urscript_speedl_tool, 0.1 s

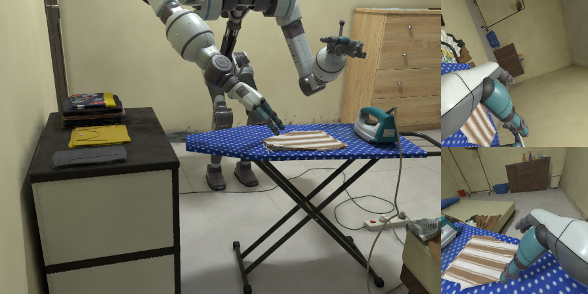R 179 408 1329, 62 76 16, 25 0 -97, 119, tips 22 -13 152, 30 130 154, 5 130 155. L 460 178 1580, -66 -14 -74, -72 -16 68, 119, tips 21 13 152, 30 -130 154, 6 -130 154. Camera 1082, 1 36 93, 100 -2 0

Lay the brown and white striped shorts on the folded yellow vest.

speedl(in_tool([-0.003, -0.001, -0.003, 0.00, 0.00, 0.00]), a=5) # right
rq_move(0) # right
set_thumb([0.000, 0.000, 0.000]) # right
set_index([0.000, 0.000, 0.000]) # right
set_middle([0.000, -0.038, 0.000]) # right
speedl(in_tool([-0.002, 0.004, 0.007, 0.00, 0.00, 0.00]), a=5) # left
rq_move(0) # left
set_thumb([0.000, 0.000, 0.000]) # left
set_index([0.000, 0.000, 0.000]) # left
set_middle([0.000, 0.000, 0.000]) # left
